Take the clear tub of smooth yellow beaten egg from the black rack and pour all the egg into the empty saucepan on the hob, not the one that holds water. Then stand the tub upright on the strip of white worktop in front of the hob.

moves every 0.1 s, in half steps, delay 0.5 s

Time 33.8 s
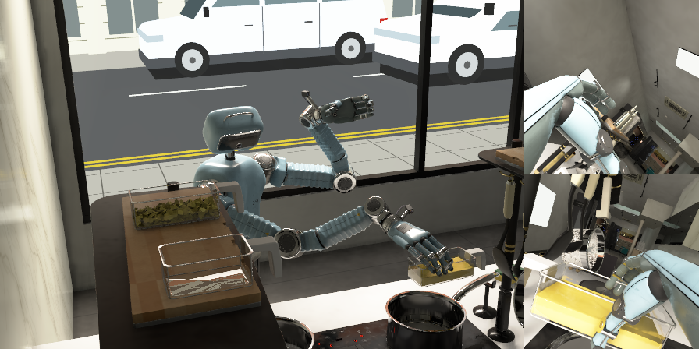C518 R619705646544587480529465411080t516541629i525639628m506637628r488637623l472650606e517707697 L568613753478493403406529519108t516477626i525345627m507345627r489344622l472344603e573696817

R508502507
hold
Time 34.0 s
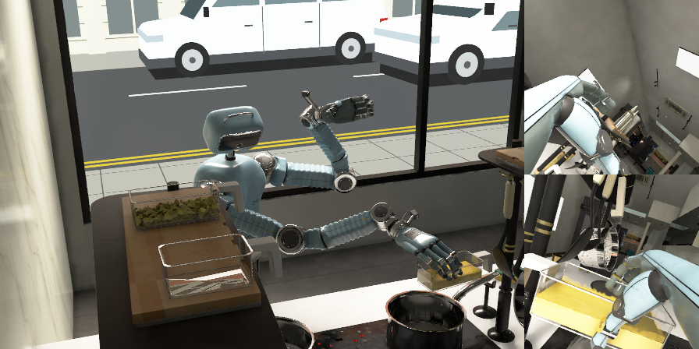C518 R627710650547587483532465412080t516541629i525639628m506637628r488637623l472650606e519705701 L568614753478493403406529519108t516477626i525345627m507345627r489344622l472344603e573696817

R498492499500500497500
hold
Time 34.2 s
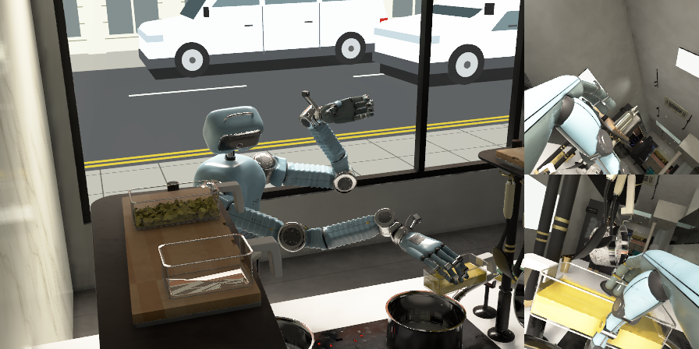C518 R631715652550586486535465413080t516541629i525639628m506637628r488637623l472650606e520704703 L568614753478493403406529519108t516477626i525345627m507345627r489344622l472344603e573696817

hold
hold
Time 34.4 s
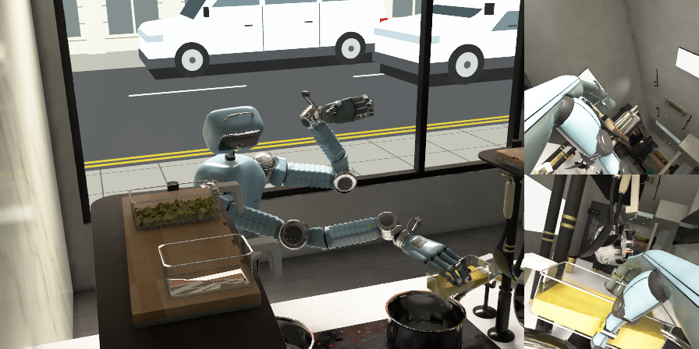C518 R633717654551585487535465413080t516541629i525639628m506637628r488637623l472650606e521703704 L568613753478493403406529519108t516477626i525345627m507345627r489344622l472344603e573696817

hold
R499494502
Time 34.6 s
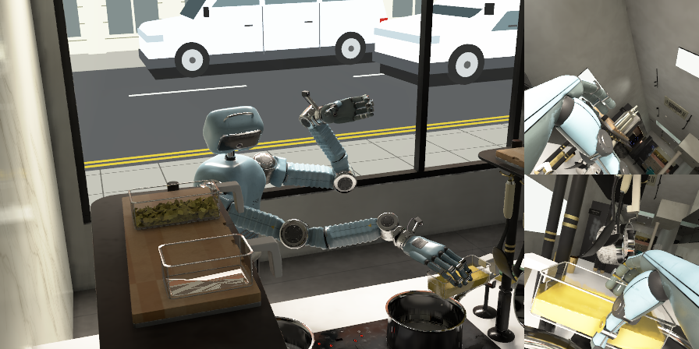C518 R633717654552585487535466413080t516541629i525639628m506637628r488637623l472650606e521703704 L568613753477493403406529520108t516477626i525345627m507345627r489344622l472344603e573696817

hold
hold
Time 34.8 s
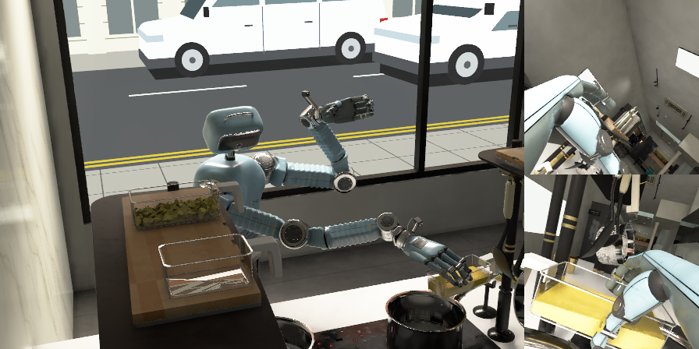C518 R633717654552584487535465413080t516541629i525639628m506637628r488637623l472650606e521703704 L568613753477493403406529520108t516477626i525345627m507345627r489344622l472344603e573696817

hold
hold
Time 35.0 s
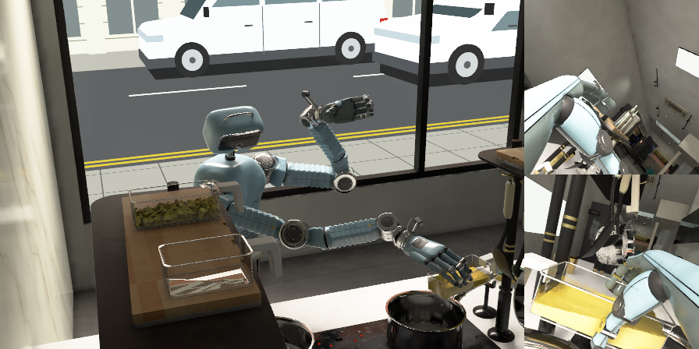C518 R633717654552584487535465413080t516541629i525639628m506637628r488637623l472650606e521703704 L568613753477493403406529520108t516477626i525345627m507345627r489344622l472344603e573696817

hold
hold
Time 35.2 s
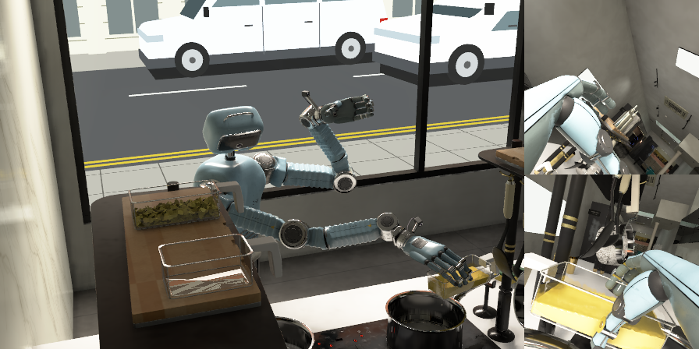C518 R633717654552584487535465413080t516541629i525639628m506637628r488637623l472650606e521703704 L568614753477493403406529520108t516477626i525345627m507345627r489344622l472344603e573696817

Rt501519500l500497502
hold
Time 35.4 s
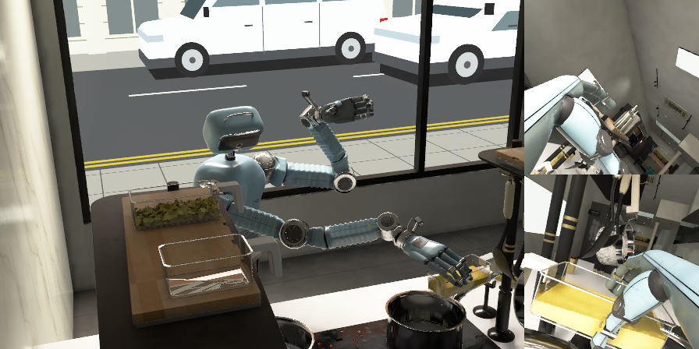C518 R634717654552584487535465413080t516541629i525639628m506637628r488637623l472650606e521703704 L568614753477493403406529520108t516477626i525345627m507345627r489344622l472344603e573696817

hold
R497494500502498494500
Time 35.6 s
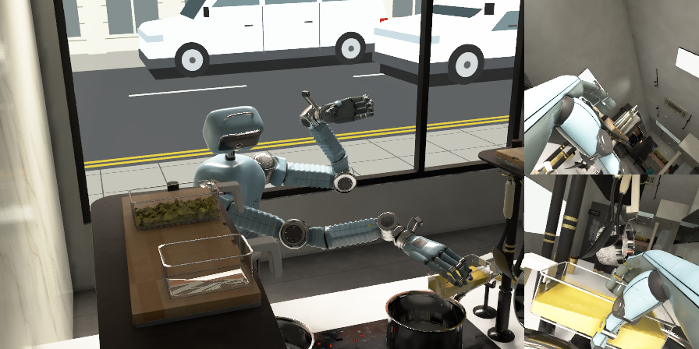C518 R634717654552584487535465413080t516541629i525639628m506637628r488637623l472650606e521703704 L568614753477493403406529520108t516477626i525345627m507345627r489344622l472344603e573696817

R496494502505496488500
R493494502508496485500
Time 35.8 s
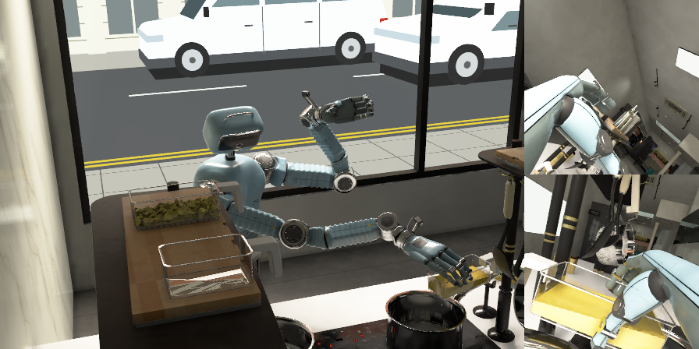C518 R634717654552584487535465413080t516541629i525639628m506637628r488637623l472650606e521703704 L568614753477493403406529520108t516477626i525345627m507345627r489344622l472344603e573696817

R489494504510494482500
R489494504510492479500
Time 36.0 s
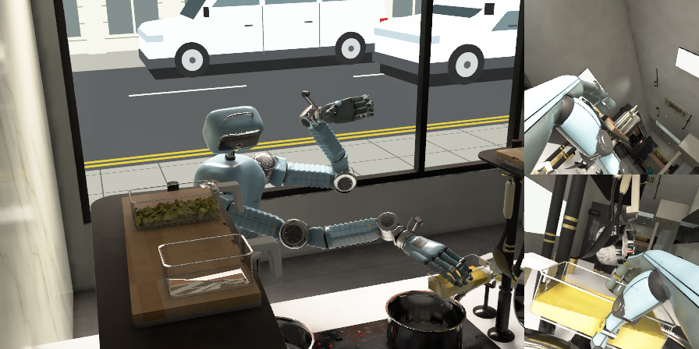C518 R634717654552584487535465413081t516540628i525639628m506637628r488637623l472649607e521703704 L568613753477493403406529520108t516477626i525345627m507345627r489344622l472344603e573696817

R490494502509494481500
R490492502509494481500
